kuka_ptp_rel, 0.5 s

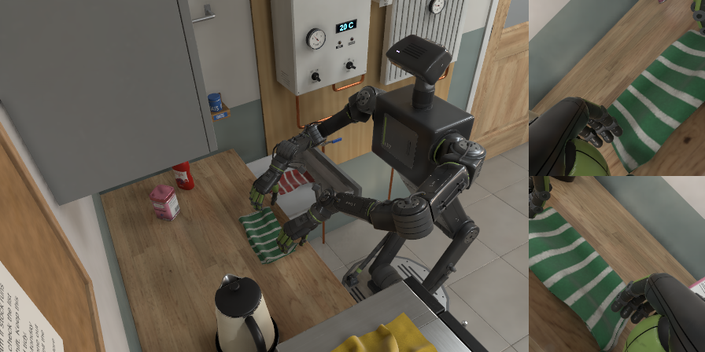R joints 31 39 -31 112 33 -72 25, 527 -192 944, 16 4 -99, 95 27 16, 48, tips 15 16 125, 21 79 125, 4 79 125, -13 79 122, -28 81 109. L joints 93 24 -114 104 36 -58 90, 533 23 943, 15 -3 -99, -96 24 -16, 48, tips 15 -16 124, 21 -78 126, 4 -78 125, -13 -79 122, -27 -81 109. Torso joints 464. Base. Camera 939 875 2002, -28 -73 -62, -90 43 -9

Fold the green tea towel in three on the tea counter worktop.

R: PTP_REL {A1 1.38, A2 0.25, A3 0.43, A4 0.95, A5 1.13, A6 -1.95, A7 0.22}
R: GRIP(50.0)
L: PTP_REL {A1 1.95, A2 0.30, A3 0.10, A4 1.04, A5 1.91, A6 -0.35, A7 -0.42}
L: GRIP(49.7)
SET_torso({t1 3.5})
